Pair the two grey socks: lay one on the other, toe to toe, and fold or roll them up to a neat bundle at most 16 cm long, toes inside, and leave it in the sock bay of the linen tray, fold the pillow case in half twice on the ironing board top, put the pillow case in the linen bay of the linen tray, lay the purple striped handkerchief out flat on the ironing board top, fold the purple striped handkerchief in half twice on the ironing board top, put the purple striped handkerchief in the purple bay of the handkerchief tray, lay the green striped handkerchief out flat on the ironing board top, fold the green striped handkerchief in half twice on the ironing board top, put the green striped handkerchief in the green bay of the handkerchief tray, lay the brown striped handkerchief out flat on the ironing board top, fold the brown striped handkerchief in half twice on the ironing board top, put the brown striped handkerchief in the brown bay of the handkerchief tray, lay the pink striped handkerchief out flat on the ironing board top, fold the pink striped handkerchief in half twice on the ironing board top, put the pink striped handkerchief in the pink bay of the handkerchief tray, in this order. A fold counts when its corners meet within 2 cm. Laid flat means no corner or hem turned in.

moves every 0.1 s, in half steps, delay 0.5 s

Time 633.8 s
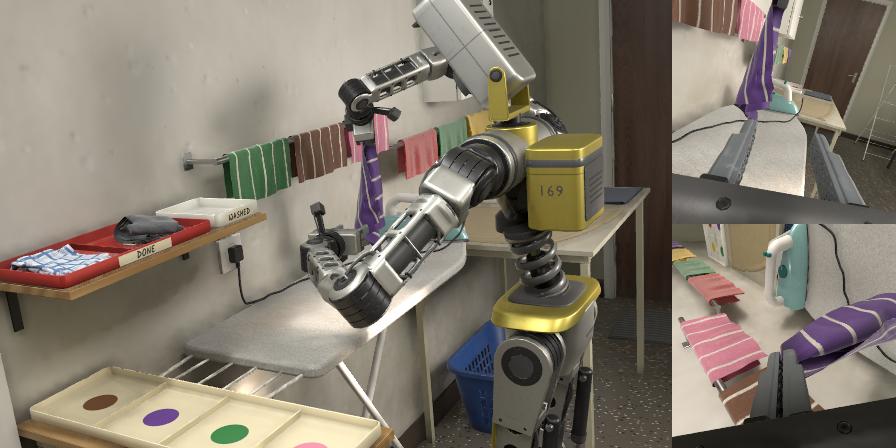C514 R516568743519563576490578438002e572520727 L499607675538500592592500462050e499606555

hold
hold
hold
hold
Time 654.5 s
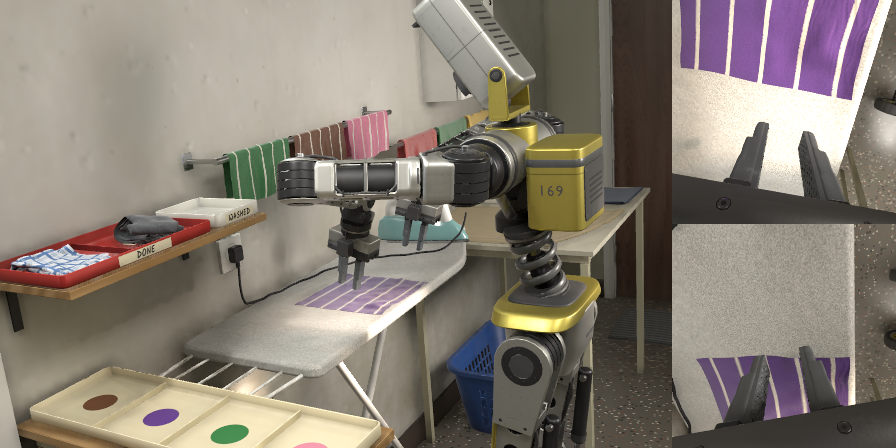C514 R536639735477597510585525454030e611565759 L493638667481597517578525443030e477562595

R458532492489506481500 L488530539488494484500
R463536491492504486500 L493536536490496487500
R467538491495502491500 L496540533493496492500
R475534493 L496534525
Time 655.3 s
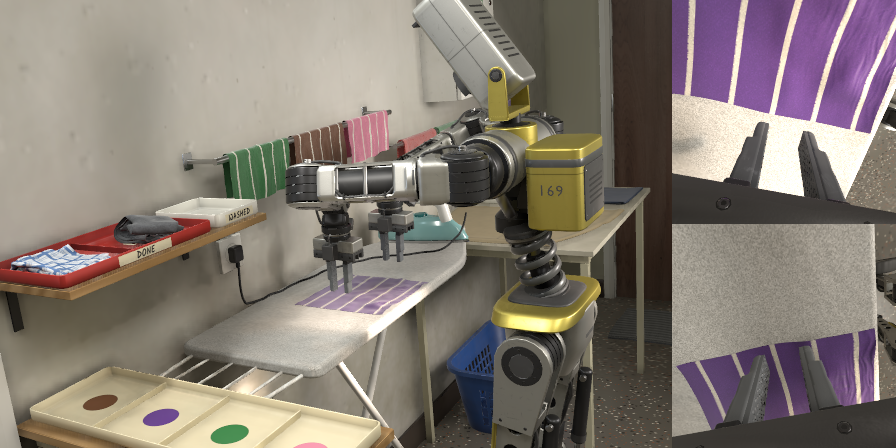C514 R521647732499600500585501447030e584568754 L488647681499600500584501446030e480570614

hold
hold
hold
R500502500 L500502500
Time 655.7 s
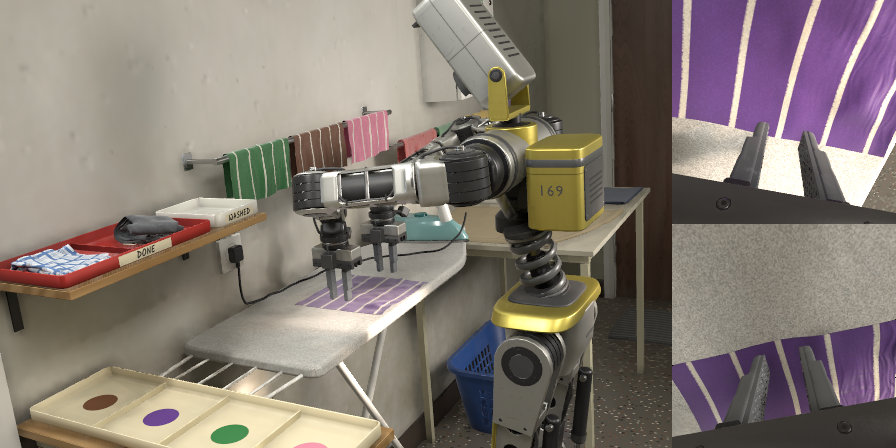C514 R518652731500600499585500447030e581570753 L487652684500600500584500446030e481573617

R500506500502502499500 L499508498
R499510498 L499510498
R497510499 L499510498
R497510499 L500510500
R499510498 L500510500
R499510498 L499510498
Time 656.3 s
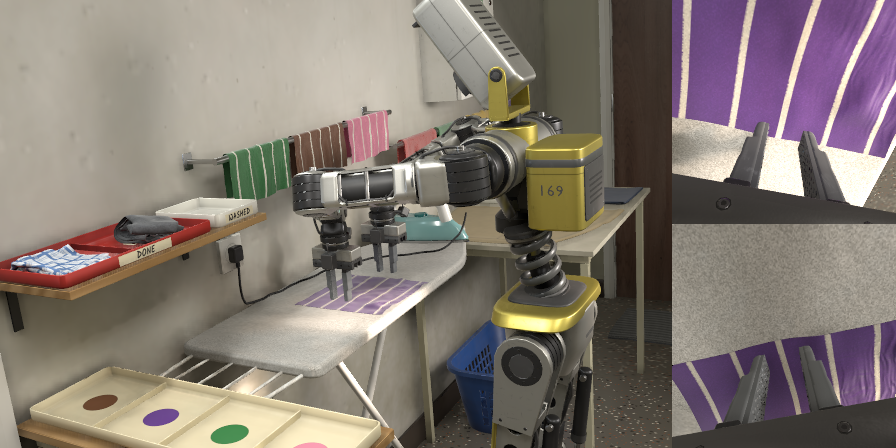C514 R518653731500600500584500446030e581571752 L487653684500600500584500446030e481573617

R500512500 L501512497
R500512500 L501512497
R500510500 L499510498
R499508498 L497508499502500499500
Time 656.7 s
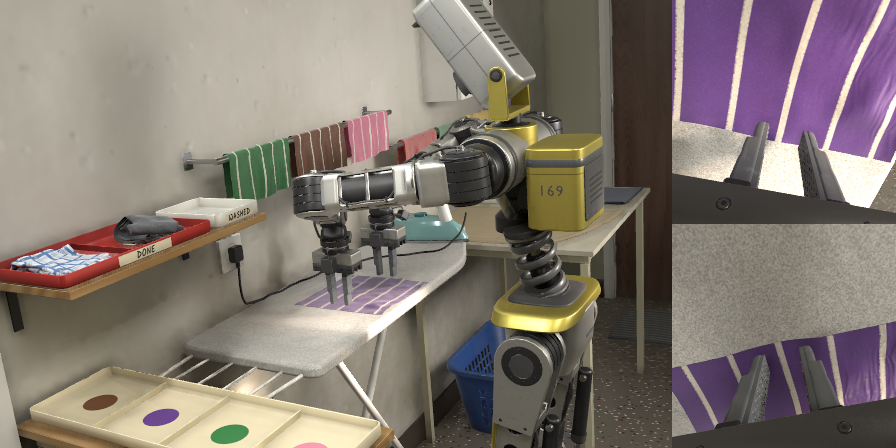C514 R517655730500600500584500446030e580572752 L487655684500600500584500446030e481574617

R500508500 L497506499
R500498500 L500498500500500500500
hold
hold
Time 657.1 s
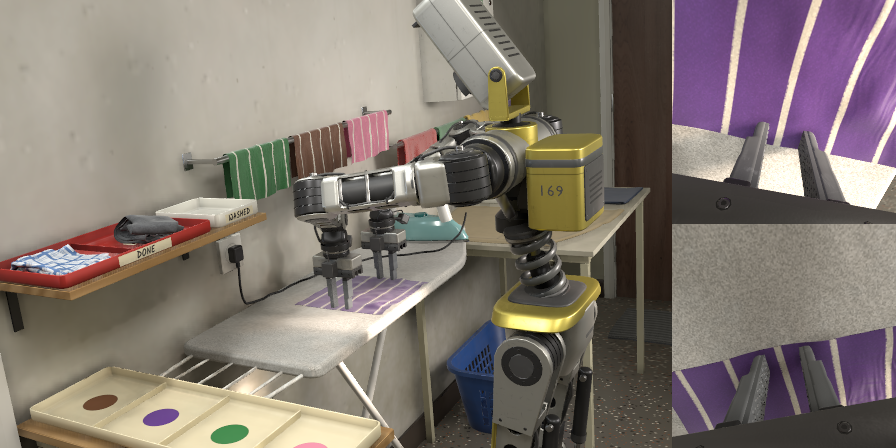C514 R517657730500600500584500446030e580573752 L487657683500600500584500446030e482576617

hold
hold
hold
R500498500 L498498501
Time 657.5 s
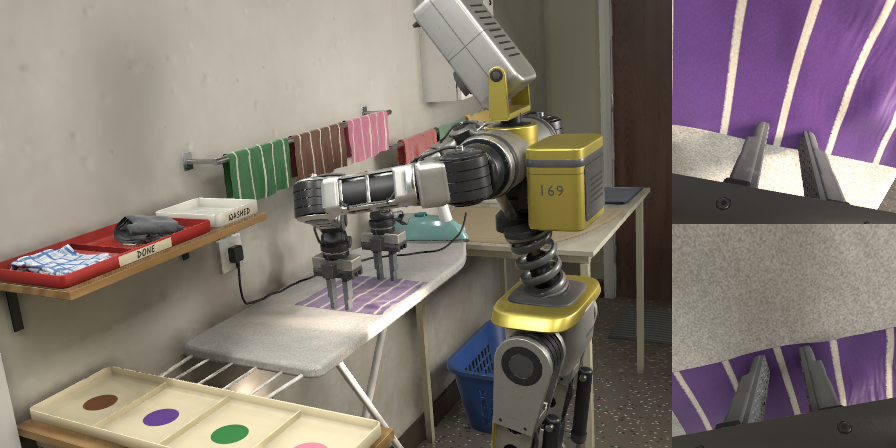C514 R517657730500600500584500446030e580573752 L487657683500600500584500446030e481576616

R499500498 L498500501
R499504498 L500504500
R500506500 L500506500
R501506502500500500492 L500506500500500500493
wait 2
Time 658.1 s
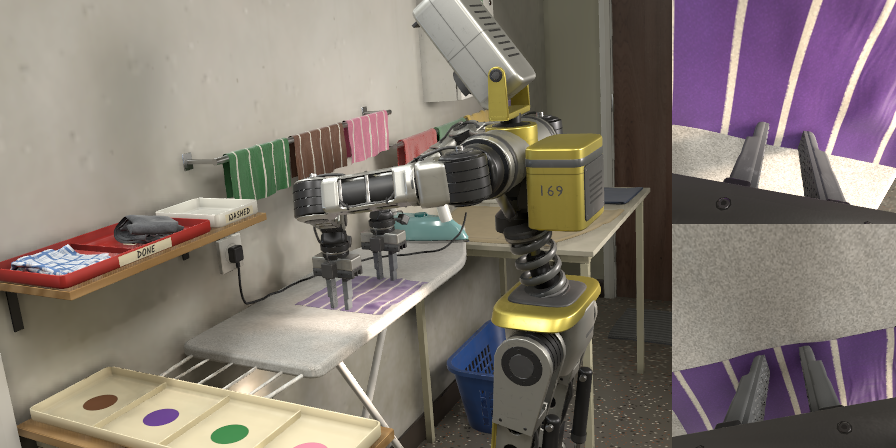C514 R517657730500600500584500446030e580573752 L487657684500600500584500446030e482576616

L500508500
R501508502500500500495 L500508500500500500494
L500506500
R500506500
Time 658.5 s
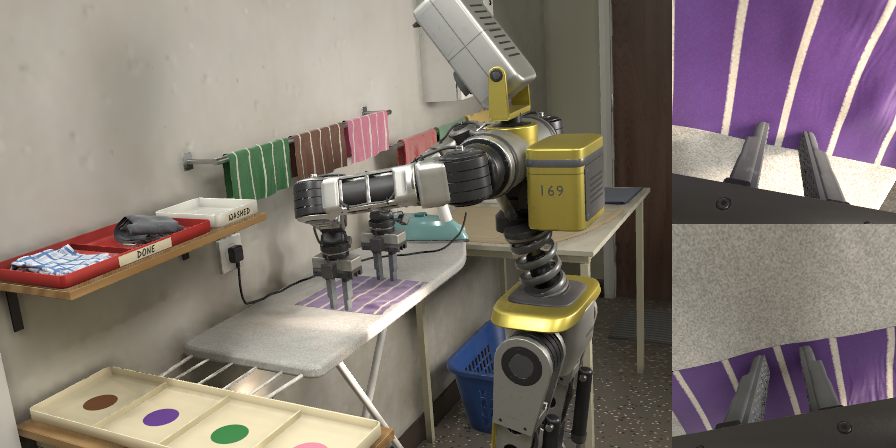C514 R517657730500600500584500446022e580573752 L487657684500600500584500446023e482576617

hold
R500506500502500499493 L499506498500500500493
hold
R501506502
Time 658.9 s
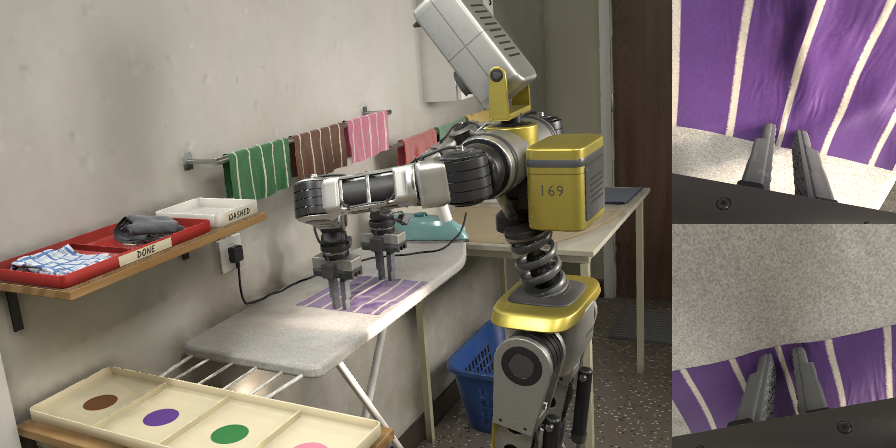C514 R517657730500600500584500446018e580573752 L487657684500600500584500446017e482576617

hold
R501506502499500498495 L499506498499500498497
L499506498499500498497
hold
hold
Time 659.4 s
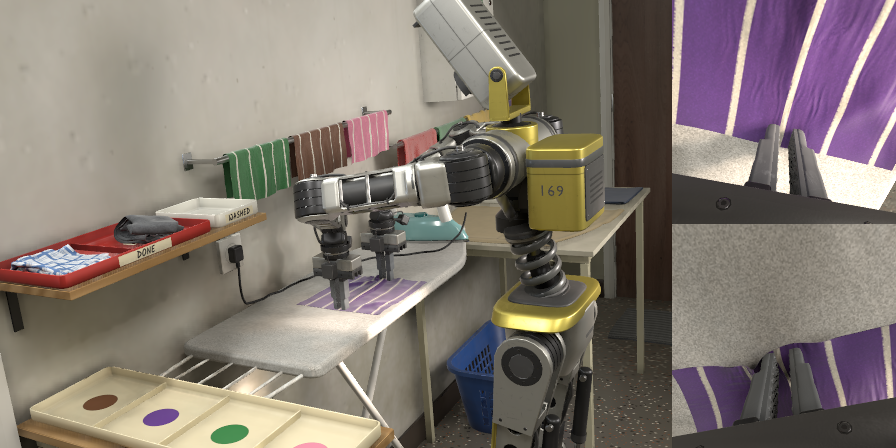C514 R517657730500600501584501446012e580573752 L487657684500600501584500446011e482576616

R503508501500500500495 L500506500498500501495
hold
R503506501 L499506498500500500500
hold
hold
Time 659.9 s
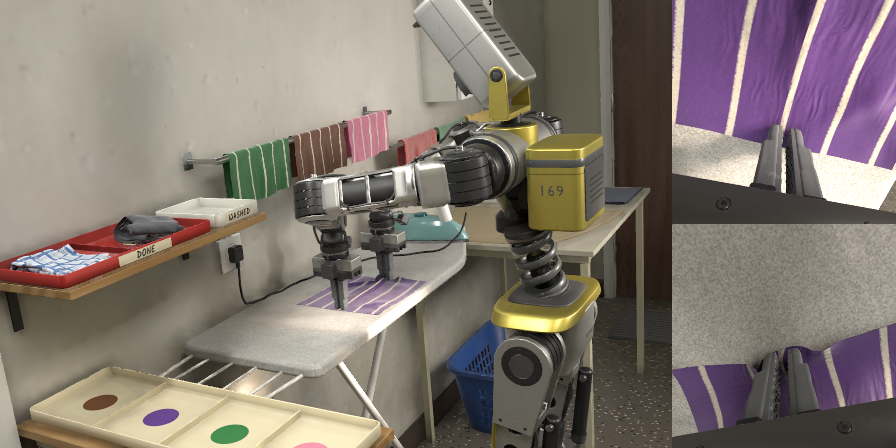C514 R517657730500600500584500446009e579573752 L487657684501600500584500446006e482576616

hold
hold
hold
R501502502501500497500 L499502498
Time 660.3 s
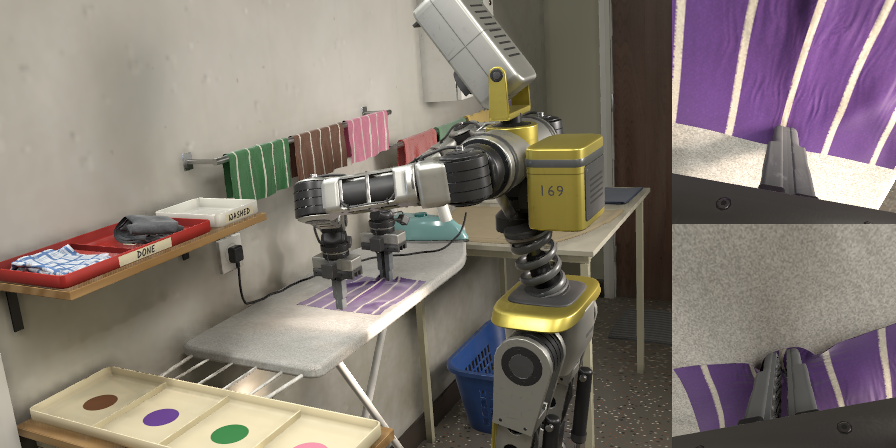C514 R517657730499600500584501446007e580573752 L487657684500600500584500446000e482576617

R500498500 L501498497498498501514
R500490500 L499492498498498501508
R500482500499498498500 L498488501500500500516
R500482500 L499488503
R497486499 L499490503500500500516
R497490499 L501492502
R500496500 L501496502
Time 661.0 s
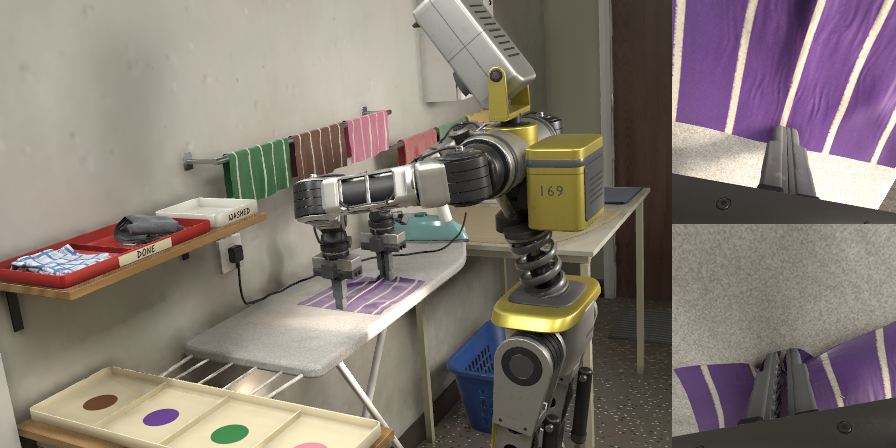C514 R517657730501600500584500446007e580573752 L487657683500600500585500447014e481576616

hold
hold
hold
hold
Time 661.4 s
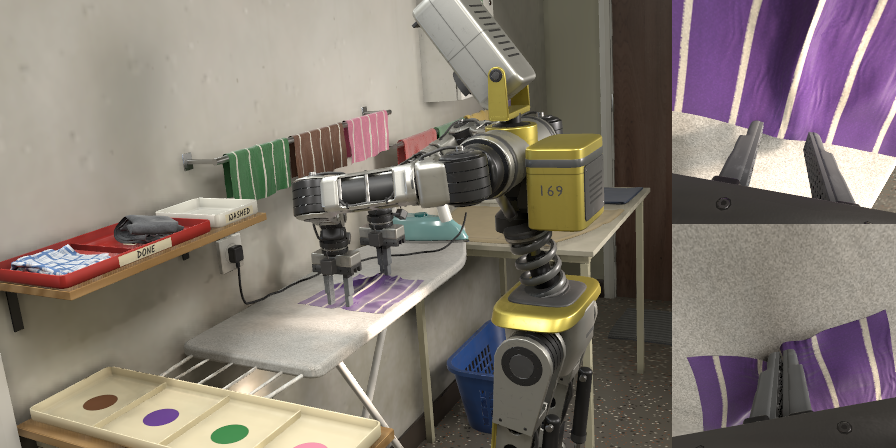C514 R517653730501600500585499447002e580572752 L486654684500600500585500447040e481575616

L503504501500500500496
L505506504
L507508505
L507508505
L505508504499502498500
L501508502
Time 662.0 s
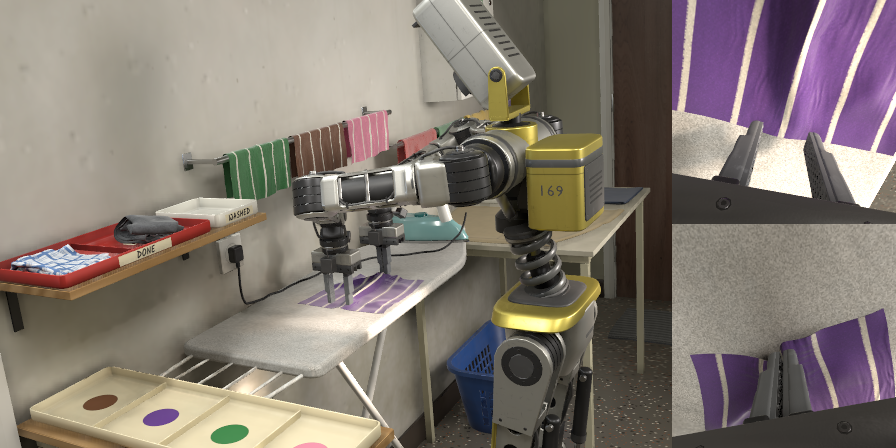C514 R517653730501600500585499447002e580572752 L487654684500600500585500447038e481575617

L500508500500500500500
L500508500
L502508499
L502508499
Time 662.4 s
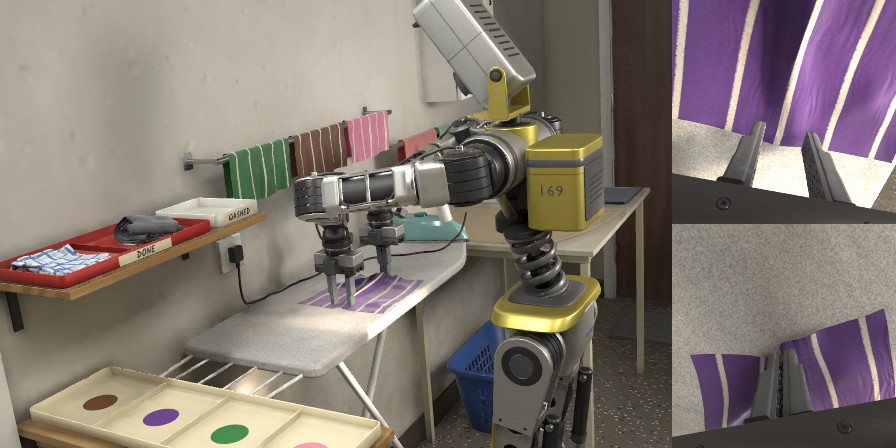C514 R517653730501600500585499447002e580572752 L488656685500600500585500447036e482576618

L500498500
hold
hold
hold
